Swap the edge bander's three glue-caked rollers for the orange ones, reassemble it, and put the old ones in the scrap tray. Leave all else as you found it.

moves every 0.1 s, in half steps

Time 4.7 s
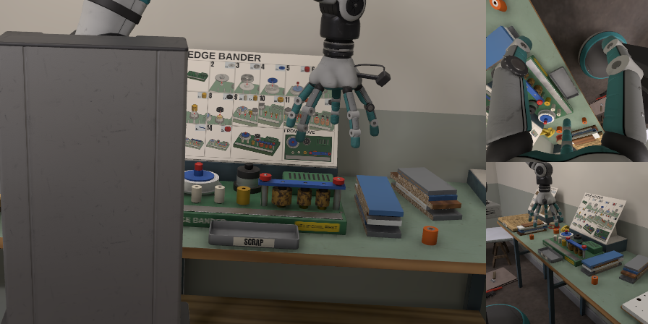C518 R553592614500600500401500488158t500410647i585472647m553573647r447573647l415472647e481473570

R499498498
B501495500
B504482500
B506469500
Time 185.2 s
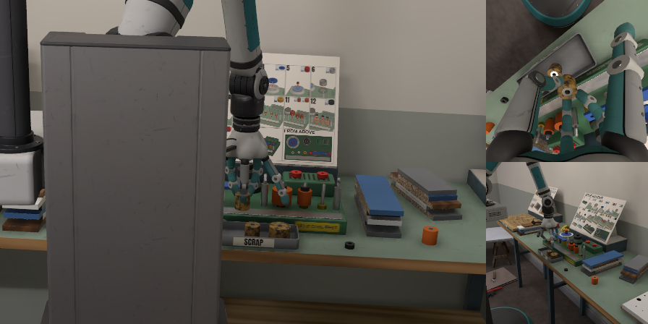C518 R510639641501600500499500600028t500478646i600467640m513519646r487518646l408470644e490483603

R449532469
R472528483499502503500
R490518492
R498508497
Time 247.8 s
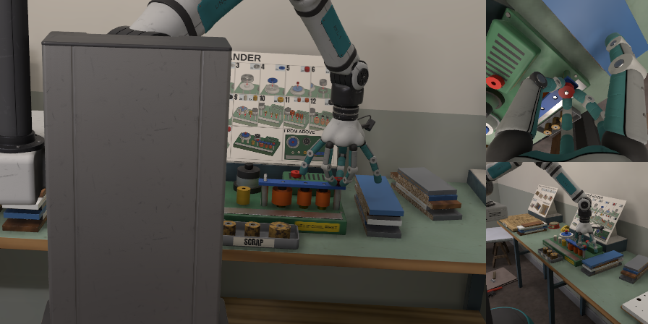C518 R567636668500600501472500404022t500481645i589471645m511515645r489516646l411471645e515507611

R499496498500576500500
R497496499500534500500
hold
Rt500509495m497494497r504491495
R499496498t500509496
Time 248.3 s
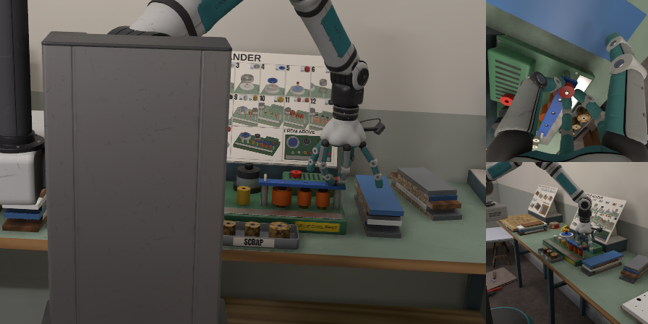C518 R567636668500600500449500414022t500481645i589471645m511515645r489516647l411471645e515507611

Rt500504498m498497499r502496498
Rt500501500m499500500r500499500
R499496498500498500500t500500499m500500499r500501500
Rt500499500m500500499
R498498497500472500500m501500499r499500499
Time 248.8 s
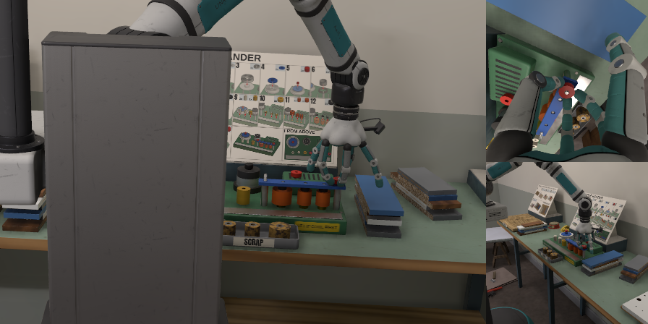C518 R567636668500600500453500412026t500479646i589471645m512517646r488518647l411471645e515507611

R498498497502430499500t500498500i503499499m501501500r498501500l497499499
R498498497502404499500t500496500m503503500r497503500
R498498497499398498500t500496500r498503500
R498498497499398498500i506498496r498503500l493498496
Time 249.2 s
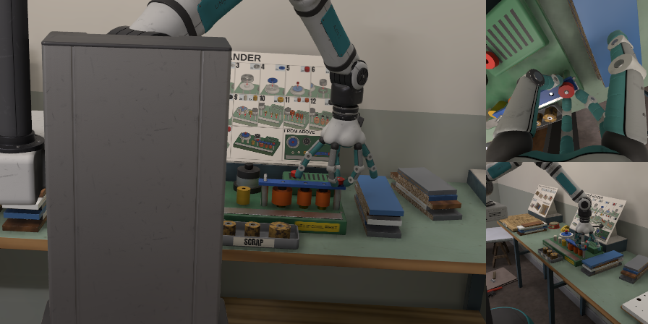C518 R567636668500600500522500402033t500475646i593470644m514519646r485520647l409470644e515507611

R497498499500398500500i512496492l487496492
R499496498500398500500i513496492m501501501l487496492
R498498497500398500500t500499501i514495490l488496492
R498498497500396500500i510497493l491497493
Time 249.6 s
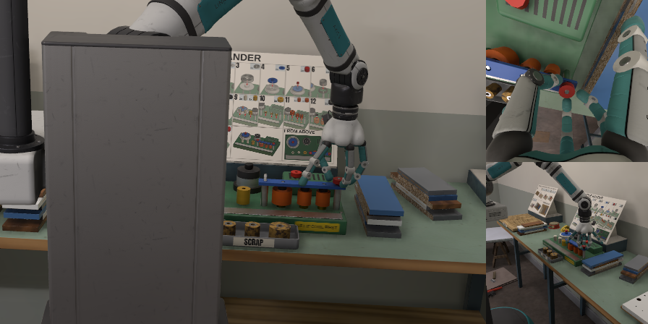C518 R567636668500600500585500447036t500474646i607465634m515521647r484521647l394466635e514506611

R499498498500396500500i506498494l492497494
R499498498500398500500
R499498498500398500500i502499498
R498496497500398500500l498500499
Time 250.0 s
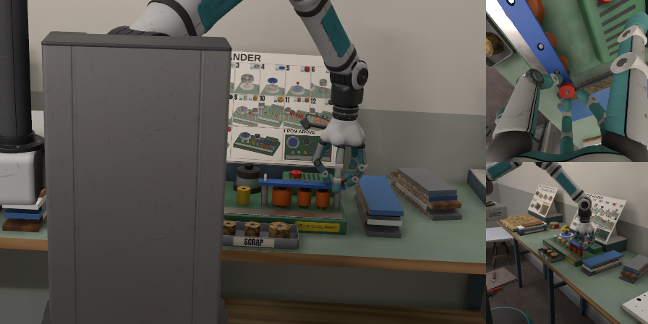C518 R567636668500600500597500524036t500474647i610464632m515521647r484521647l388463630e515507611

R498496497500398500500l499500499
R499498498500398500500
R499498498500398500500i501500499
R499498498499398498500l498499498
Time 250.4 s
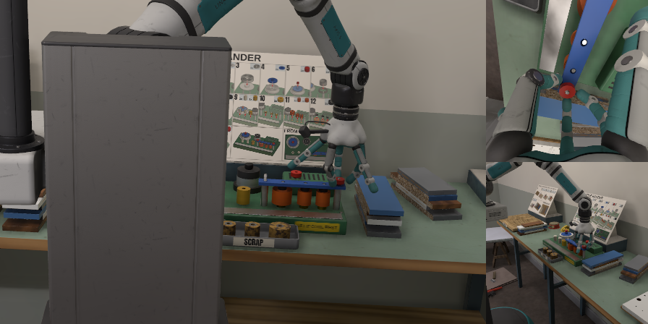C518 R567636668500600500560500580036t500474647i613463629m515521647r484521647l389464631e515507611

R499496498499398498500l497499497
R497498499500398500500
R499498498500396500500
R498498497500398500500i502499498
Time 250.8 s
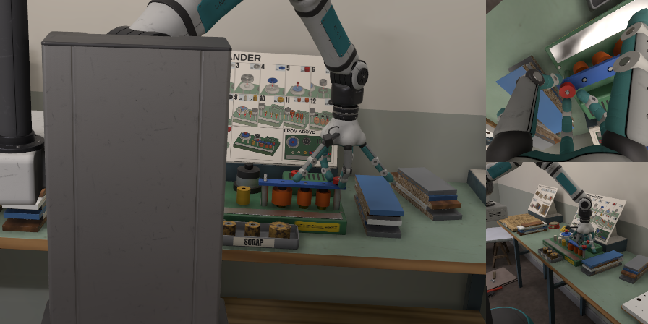C518 R567636668500600500475500597036t500474647i611464631m515521647r484521647l388464630e515507611

R498496497500426500500
R499496498500468500500
Ri501500499
R499498498502500499500
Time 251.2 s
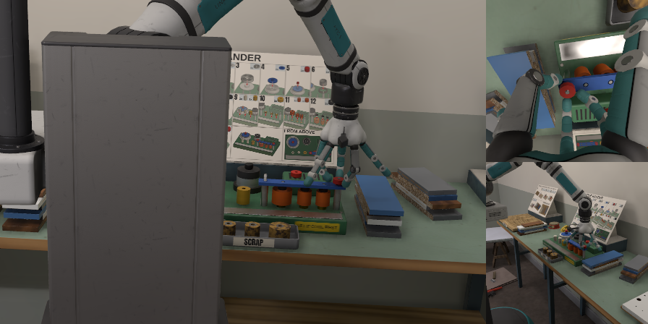C518 R567636668500600500453500588036t500474647i612463629m515521647r484521647l388464630e515507611

hold
R498498497500500500500t500501500r501499500l499500499
Rt500504500m498497500r503496500
Rt500506500m497496500
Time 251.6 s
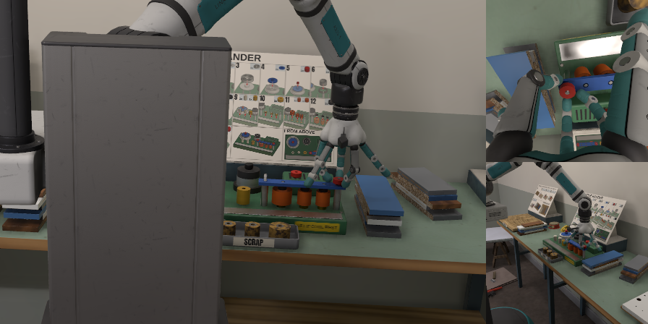C518 R567636668500600500453500588032t500476647i611464631m515520647r486519647l389464631e515507611

R497496499500502500500t500506500m497496500r504495500l498499498
Rt500505500m497496500r503496500
R498498497500528500500t500503499m498498499r502497499
R498498497500568500500t500507496i499500500m496495497r504495496l501500500
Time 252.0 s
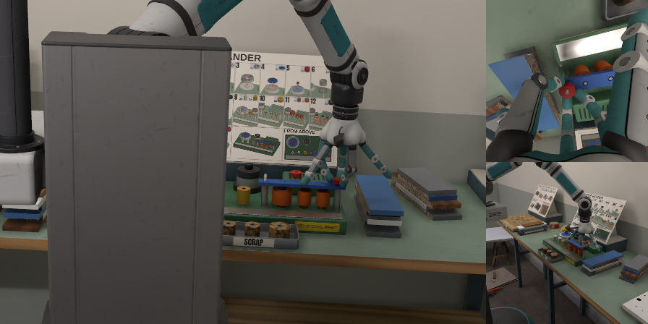C518 R567636668500600500468500595025t500480647i611464631m512517647r488517648l388464630e515507611

R498498497500592500500t500511494i496501503m494492495r506491494l504501504
R499498498500600500500t500513492i494502505m493490494r507489493l507502506
R499496498502602499500t500515491i495502504m492489492r508488492l506502505
R499496498502600499500i497501503l506502505
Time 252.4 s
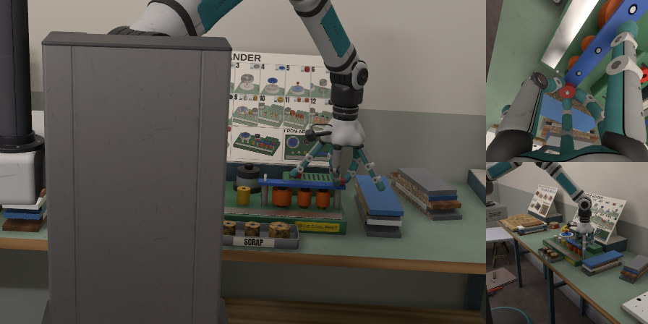C518 R567636668500600500534500594022t500482646i603467638m512515646r489516646l394465636e515507611

R499496498500600500500t500514492i498501501m491490493l505502504
R499496498500600500500i499500500
R499496498500600500500i498501501r507489493
R499496498502600499500i495502503l502501501
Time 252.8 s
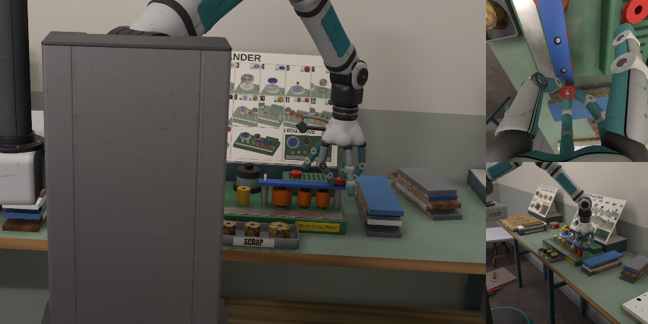C518 R567637668500600500594500535022t500482646i599468640m512515646r489516646l399467639e515507611

R499496498502600499500i494502504
R499496498500600500500
R499496498500602500500i496501502l503501502
R499496498502602499500i498500501l505501503
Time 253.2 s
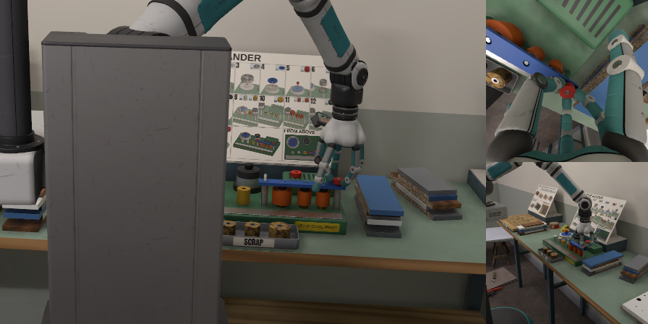C518 R567637668500600500591500459022t500481646i593470644m512515646r488516646l402468641e515507611

R499496498502600499500
R499496498500600500500i499501500l502501501
R499496498500600500500
R501496497500600500500m490491493l501501500
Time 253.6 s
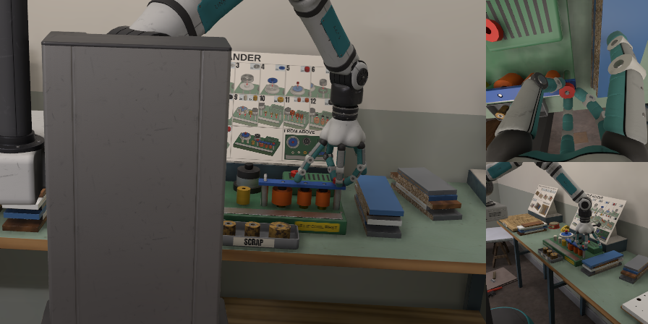C518 R567637669500600500538500407022t500482646i592471644m514513646r491517646l405470643e515507611

R498496497500600500500t500510494i497501501m490495495r503490495l502501501
R497496495500594500500t500509495m490498496r501489496l503501501
R497496495500586500500t500511494m488498496r501487495l504501502
R498496497500572500500t500513493m488496495r500486495
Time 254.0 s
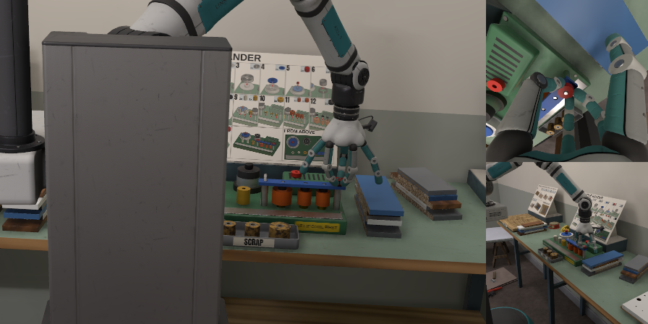C518 R567636668500600500471500404022t500481646i589471645m512513645r493518646l409471644e515507611

R494496499500558500500t501515492m490495495r500484494
R494496499500538500500r499483493
R494496499500516500500t501515492r498482493l501500500
Rt501515492m489496495r497481493
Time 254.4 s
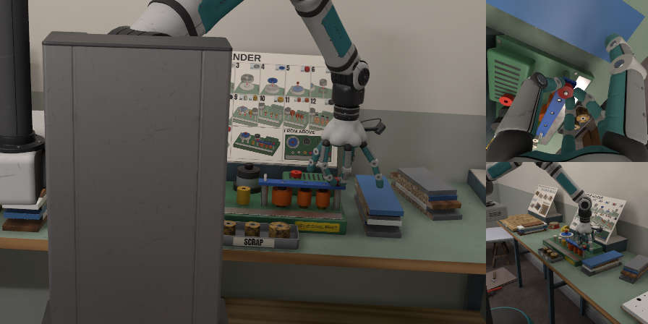C518 R567636668500600500450500414022t500481646i589471645m513512645r493519646l411471645e515507611

hold
Rt501514493m492495496r500484493
Rt500506497m495498498r501493497
Rt500500499m499500500r503502500
Rt500499500m499501500r502502500
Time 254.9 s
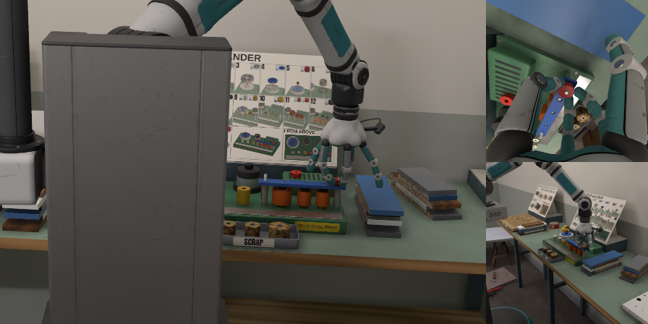C518 R567636668500600500450500414024t500480646i589471645m515513646r492519647l411471645e515507611

Rm499501500r501502500
Rt500500499m499501499
Rt500499499m500502499r499502499
R499494498t500494499i504499498m502506499r496505499l496499498
R499490498t500489500i514495492m504511500r492506500l486496492
R499482498t500488501i516495491m506512501r490508501l484495491
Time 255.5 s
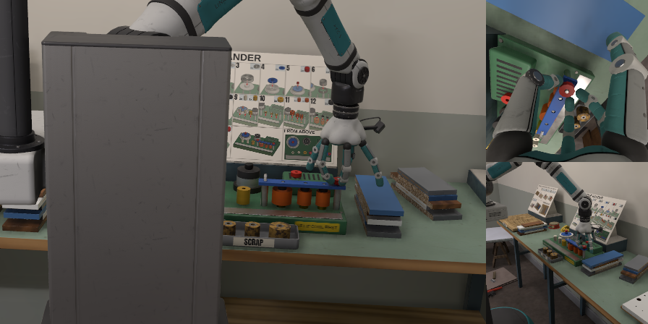C518 R567636668500600500450500414031t500476646i591471644m515517645r491522646l409471644e514506611

R498474497t500489501i513495492m506511501r490507501l485495490
R494472502500474500500i511496491m504507501l489496491
R488474508500440500500t500497500i508497493r496503500l492497493
R481480515500414500500i507498494r498501500l494498495
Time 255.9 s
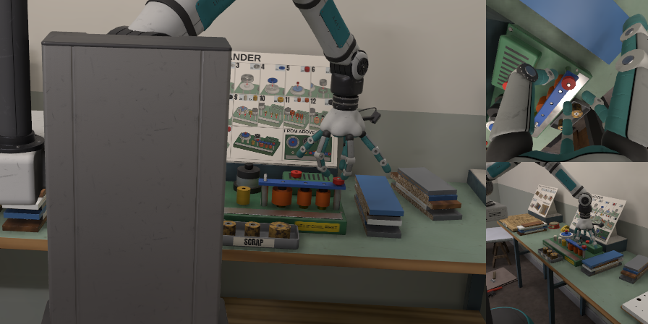C518 R566630669500600500470500405057t500463647i609465633m522529646r480529647l391465632e513503610

R475486521500400500500
R473490525500394500500r499500500
R474494526500392500500
R473496528502392499500
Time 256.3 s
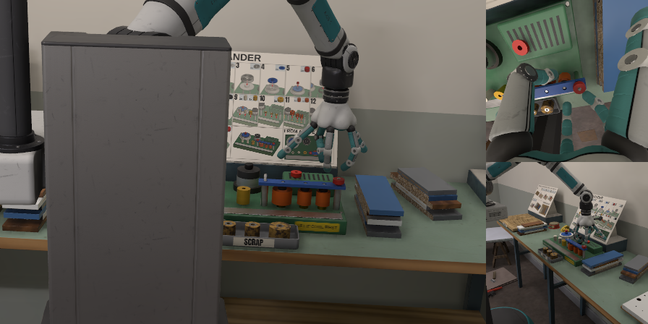C518 R561628674500600500538500407057t500463646i613464629m522529646r479530647l387464629e510503612

R471498526502392499500
R471498526500392500500
R474500526500394500500
R474502526500394500500
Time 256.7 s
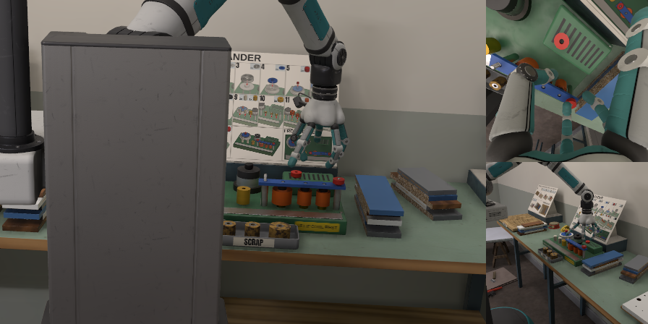C518 R555628681500600500597500476057t500463646i613464629m522529646r478530647l387464629e507504615

R471502526500392500500
R471500526500392500500
R474502526500392500500
R474506526500394500500
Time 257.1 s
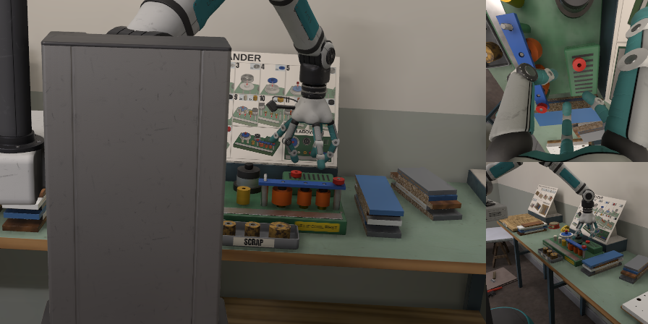C518 R549629688500600500583500555057t500463646i613464629m522529646r478530647l387464629e504506619

R474508526500394500500
R477510523500396500500
R479512519500404500500
R484512513500424500500
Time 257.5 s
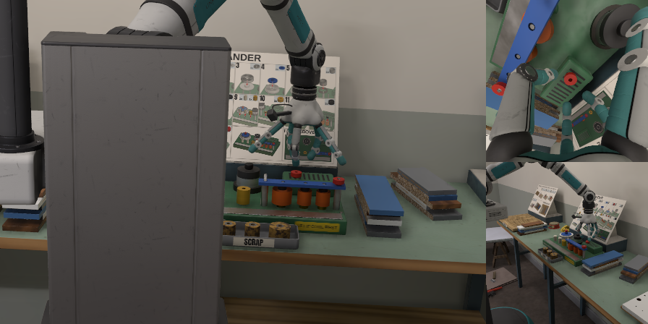C518 R544632693500600500520500598057t500463646i613464629m522529646r478530647l387464629e502509622

R492512505500448500500
R496510501500470500500
R499506498
hold
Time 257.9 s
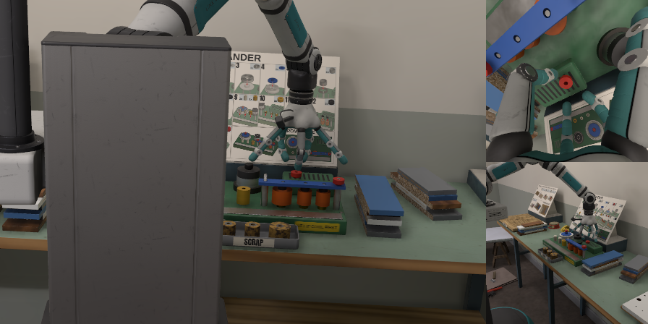C518 R543635694500600500493500600057t500463646i613464629m522529646r478530647l387464629e502511623

R499498498
hold
hold
R501512497
R502526496t500504500m498497500r503497500
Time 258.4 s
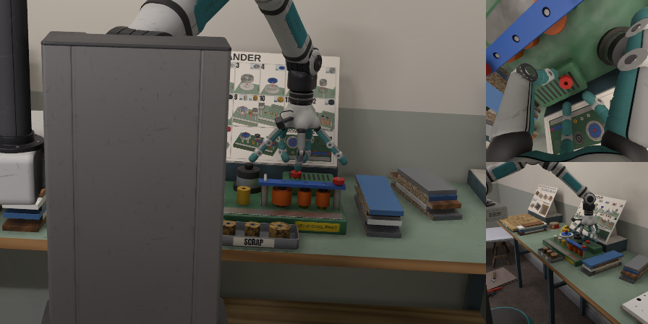C518 R543636694500600500494500600057t500463646i613464629m522529646r478530647l387464629e502512624

R502530496t500507500m496495500r505494500
R501526497t500510500m494492500r506491500
R499516498t500511500m493491500r507490500
Rt500511500m493491500r507490500
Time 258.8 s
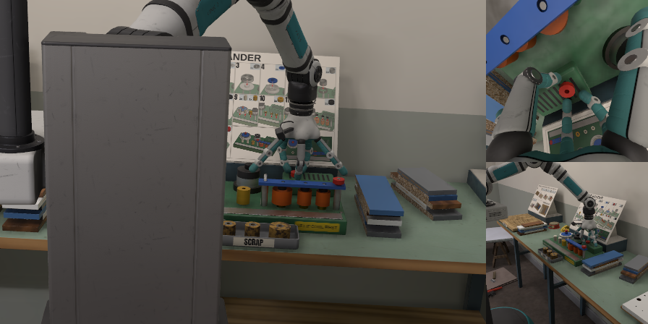C518 R543642694500600500494500600039t500473647i613464629m517523647r484522647l387464629e504515625

Rt500506500m496495500r502498500
Rt500505498i498500501m497496498r503496498l501500501
R499494498t500501500i500499500m499499500r501498500l500500499
R499492498t500503500i500500499m498497500r503496500
